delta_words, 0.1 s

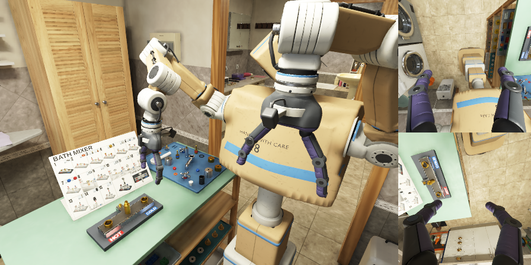R -152 406 595, -9 99 -5, 60 1 -80, 87, tips 0 -53 146, 0 50 146. L 146 225 335, -1 100 -1, -77 0 63, 126, tips 0 75 146, 0 -74 147. Base. Camera 759, 0 40 91, 100 -1 0

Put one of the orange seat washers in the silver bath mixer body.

R left 22 down 48 away 14 tipnear 1 cw 4 tipleft 2 close 16t500506500i500488500 L right 0 B500500500
